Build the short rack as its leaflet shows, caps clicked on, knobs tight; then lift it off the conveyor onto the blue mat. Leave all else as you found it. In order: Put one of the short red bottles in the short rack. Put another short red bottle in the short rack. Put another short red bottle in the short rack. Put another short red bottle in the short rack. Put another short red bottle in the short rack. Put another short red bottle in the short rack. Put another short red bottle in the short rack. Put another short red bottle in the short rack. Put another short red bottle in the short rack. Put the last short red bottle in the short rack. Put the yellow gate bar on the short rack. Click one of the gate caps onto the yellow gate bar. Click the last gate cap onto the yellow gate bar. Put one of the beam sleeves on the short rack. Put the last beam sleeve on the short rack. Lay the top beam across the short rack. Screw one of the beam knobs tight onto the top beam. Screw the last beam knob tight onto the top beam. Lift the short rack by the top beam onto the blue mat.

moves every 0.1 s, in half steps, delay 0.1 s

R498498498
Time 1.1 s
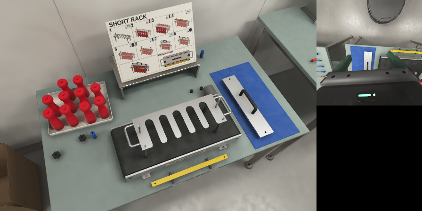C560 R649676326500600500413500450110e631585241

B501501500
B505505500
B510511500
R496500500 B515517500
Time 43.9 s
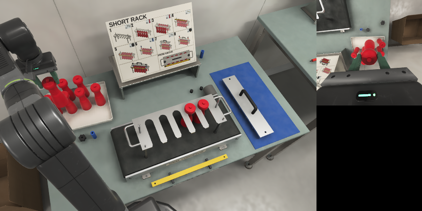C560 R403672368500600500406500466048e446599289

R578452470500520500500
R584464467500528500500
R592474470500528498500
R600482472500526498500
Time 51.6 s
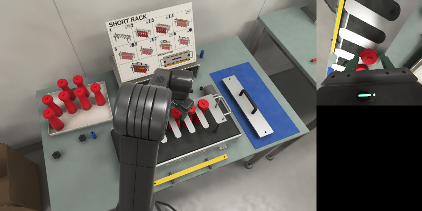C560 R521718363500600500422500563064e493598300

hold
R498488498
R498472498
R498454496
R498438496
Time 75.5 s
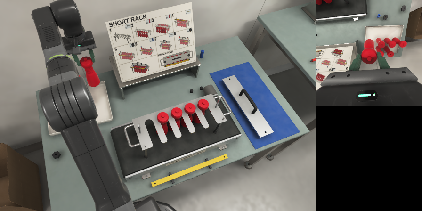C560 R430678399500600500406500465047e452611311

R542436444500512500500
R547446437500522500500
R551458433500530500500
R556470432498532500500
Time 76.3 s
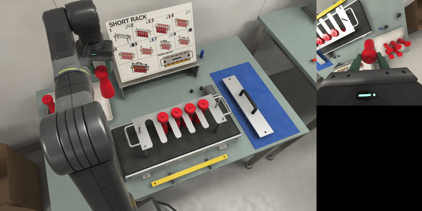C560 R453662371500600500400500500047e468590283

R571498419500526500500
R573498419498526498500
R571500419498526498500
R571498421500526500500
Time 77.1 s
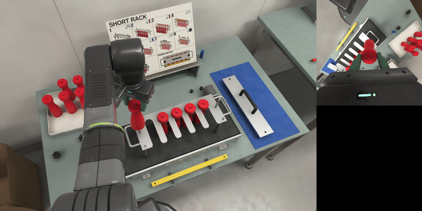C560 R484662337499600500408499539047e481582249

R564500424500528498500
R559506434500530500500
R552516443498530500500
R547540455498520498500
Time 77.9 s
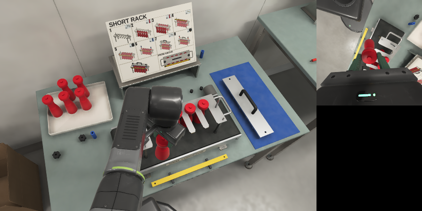C560 R505679316500600500422500563047e482582234

R499602512
R497594508
R496582502
R496566502
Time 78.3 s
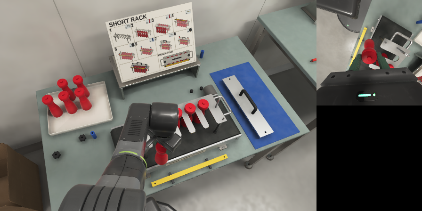C560 R505701318500600500422500563047e483582249

R498552502
R500542502
R500534500
R500526498
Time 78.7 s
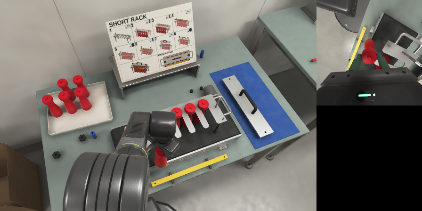C560 R505712318500600500422500563047e484583261

R500516500
R498508500
hold
hold
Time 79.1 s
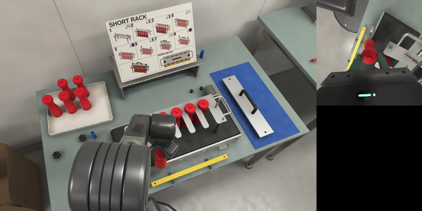C560 R505715318500600500422500563047e484584265

R500498498
R500500500
R495504508
R488506517
R485506527
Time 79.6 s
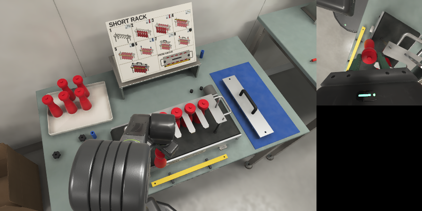C560 R504716320500600500422500563047e484584266

R484502535
R484500538
R484502538
R484502538
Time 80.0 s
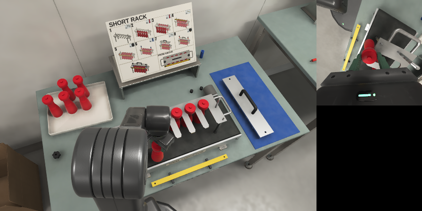C560 R501717327500600500422500563047e483586272

R486500541
R484498540
R484498540
R486498541
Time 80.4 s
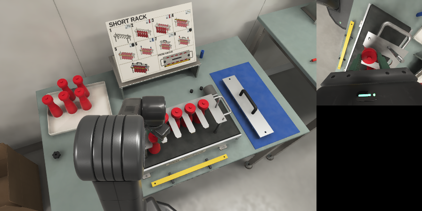C560 R497717336500600500422501563047e482587278

R486498539
R484500538
R484500540
R486500535
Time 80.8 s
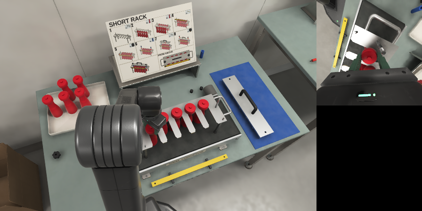C560 R494717345500600500422500563047e481590284

R489498525
R492502515
R493504507
hold
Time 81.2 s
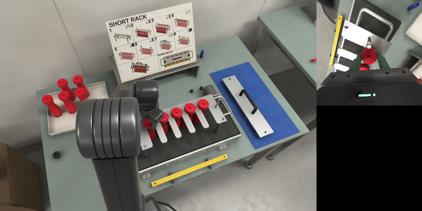C560 R492717351500600500422500563047e480591288

R498500500
R498500498
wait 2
R498498498
R498498500
R498496502
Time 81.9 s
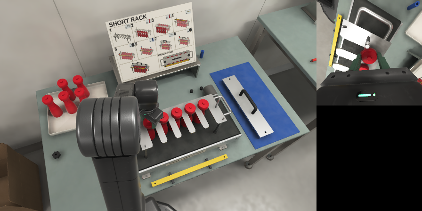C560 R492718351500600500422500563047e479592289

R498498502
hold
R498498500
hold
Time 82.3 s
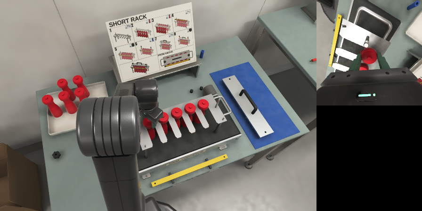C560 R492717352500600500422501563047e479592289

hold
R498498500500500500517
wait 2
R498500498
hold
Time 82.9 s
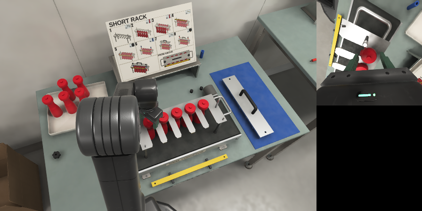C560 R491717352501600499422501563064e479592289

hold
hold
R500486496
R500472498
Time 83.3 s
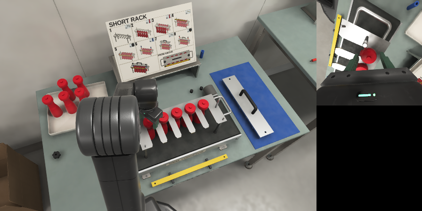C560 R491717352500600499422501563064e479592289

R500452500
R498436502
R489422505
R477416512
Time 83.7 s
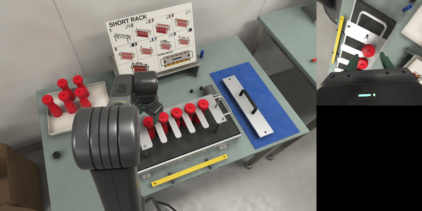C560 R491706352500600500422500563064e480589283

R462430520500492500500
R449452527500484500500
R438474532500474500500
R432488537500468500500
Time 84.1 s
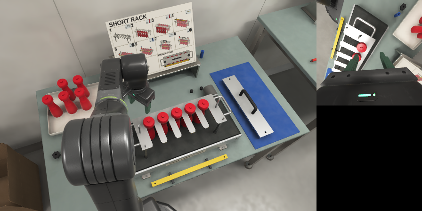C560 R482692357501600500417501556064e478587277

R421498546500468500500
R412506553500468502500
R408510554500468502500
R410510553500468500500
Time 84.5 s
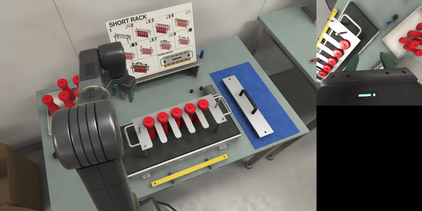C560 R464693368500600499406501534064e471591285

R410508553502468500500
R410506551502468502500
R411502547500468502500
R411502545500468500500
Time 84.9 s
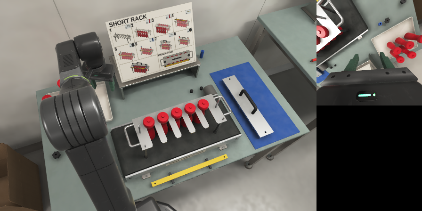C560 R444694380501600500400501510064e462597295

R410502549502466500500
R414504549502466502500
R427512542500466502500
R440522536500468502500
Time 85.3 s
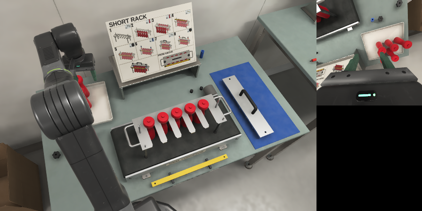C560 R424695390501600500401500484064e451606305

R446530532502472500500
R449540529502478500500
R451562527500488502500
R457582526500496502500
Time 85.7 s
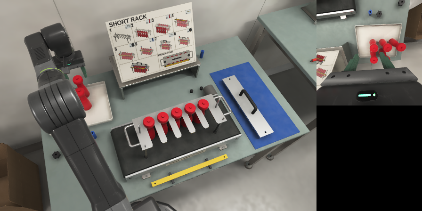C560 R412704397501600500406500466064e443617313

R470590519
R483586510502500500500
R492574503
R496562500
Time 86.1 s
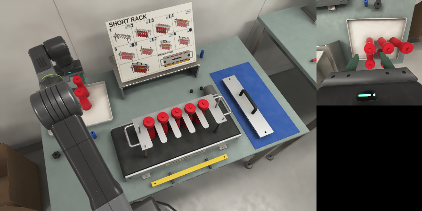C560 R406723401500600500406500465064e436629320

R500546498
R500534498
R500528498
R500528498
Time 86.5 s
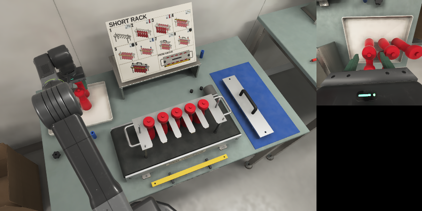C560 R406733401500600500406500465064e434633322

R500524496
R500518496
hold
R502500498
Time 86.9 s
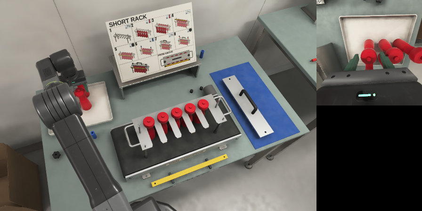C560 R406738401500600500406500465064e434636324

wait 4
R500498498500500500460
R500498498500500500460
R500500498500500500460
hold
R500498498500500500460
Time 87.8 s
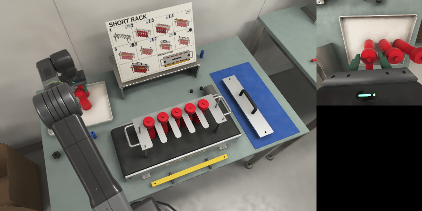C560 R406738401500600500406500465048e434636324

R502498498500500500490
R502498498500500500490
R502498498500500500490
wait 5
R500486498
R502470496
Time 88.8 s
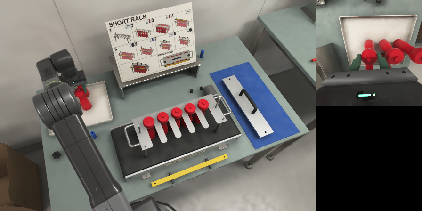C560 R406738401500600500406500465048e434636324

R505452494
R507438493
R505420488
R504406484
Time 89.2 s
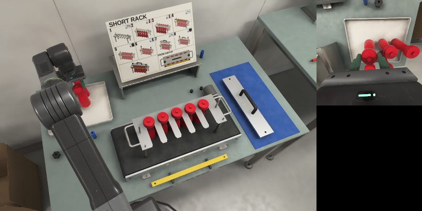C560 R407727400500600500406500465048e435631321

R504398484
R506398485
R512402485
R520402486
